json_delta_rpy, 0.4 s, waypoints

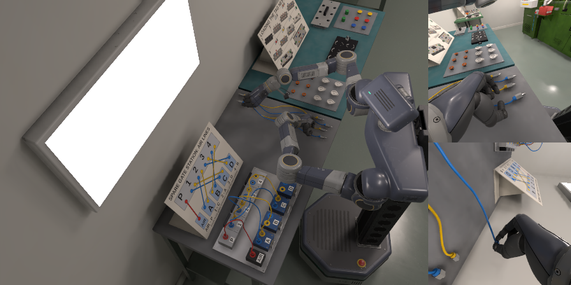R 598 -347 107, 79 -22 -58, 28 96 2, 0, tips 15 36 125, 16 57 126, 6 45 65, -10 42 58, -22 41 52. L 258 -244 37, -45 13 -88, 28 96 0, 8, tips 18 -30 107, 18 -64 108, 6 -44 74, -10 -40 66, -21 -39 60. Base. Camera 416 885 1633, 16 -53 -83, -98 -14 -11

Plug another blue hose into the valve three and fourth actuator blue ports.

{"right": {"position": {"x": 3.5, "y": 11.8, "z": 52.2}, "rotation": {"roll": 0.2, "pitch": -0.4, "yaw": 1.6}, "thumb": {"thumb_x": 1.0, "thumb_y": 7.3, "thumb_z": -2.2}, "index": {"index_x": 1.0, "index_y": -7.6, "index_z": -2.3}, "middle": {"middle_x": 0.0, "middle_y": -0.4, "middle_z": -0.5}, "ring": {"ring_x": -0.2, "ring_y": 0.2, "ring_z": -0.5}, "little": {"little_x": 0.4, "little_y": 0.7, "little_z": -0.4}}, "left": {"position": {"x": -0.2, "y": 0.0, "z": 0.3}, "grip": 0.09, "thumb": {"thumb_x": -0.1, "thumb_y": 0.5, "thumb_z": 0.0}, "index": {"index_x": 0.0, "index_y": -0.1, "index_z": -0.1}, "middle": {"middle_x": -0.3, "middle_y": 0.5, "middle_z": 0.0}, "ring": {"ring_x": -0.1, "ring_y": 0.0, "ring_z": -0.6}, "little": {"little_x": 0.2, "little_y": 0.0, "little_z": 0.0}}}
